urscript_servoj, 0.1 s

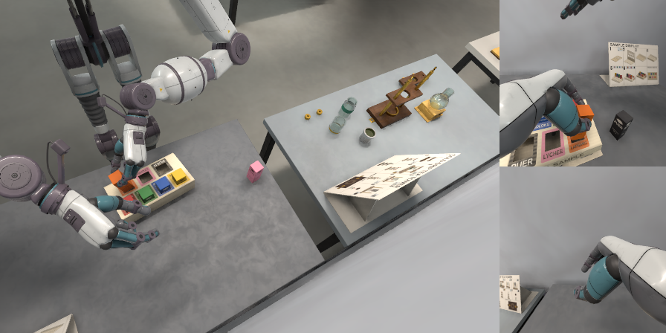R joints 109 54 -116 111 10 -17 140, 734 -82 357, 17 76 -62, 98 -7 19, 24, tips 22 27 153, 22 88 155, 8 55 93. L joints 32 33 -64 128 -7 -60 93, 481 -104 133, 18 -60 -78, -98 -7 -17, 19, tips 21 -30 153, 23 -82 155, 8 -56 79. Torso joints 550. Base. Camera 978 -81 1049, -34 35 -88, 49 86 15
servoj([1.9030, 0.9494, -2.0239, 1.9381, 0.1696, -0.2953, 2.4350]) # right
rq_move(204) # right
set_thumb([0.022, 0.027, 0.153]) # right
set_index([0.022, 0.088, 0.155]) # right
set_middle([0.008, 0.055, 0.093]) # right
servoj([0.5513, 0.5834, -1.1084, 2.2303, -0.1253, -1.0545, 1.6266]) # left
rq_move(215) # left
set_thumb([0.021, -0.030, 0.153]) # left
set_index([0.023, -0.082, 0.155]) # left
set_middle([0.008, -0.056, 0.079]) # left
set_torso([0.550])
set_base([0.000, 0.000, 0.0000])

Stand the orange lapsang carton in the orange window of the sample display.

servoj([1.9039, 0.9492, -2.0239, 1.9399, 0.1698, -0.2973, 2.4348]) # right
rq_move(205) # right
set_index([0.023, 0.087, 0.155]) # right
servoj([0.5176, 0.5982, -1.0887, 2.2035, -0.1450, -0.9638, 1.6643]) # left
rq_move(247) # left
set_thumb([0.022, -0.040, 0.151]) # left
set_index([0.024, -0.074, 0.153]) # left
set_base([0.000, 0.000, 0.0001])
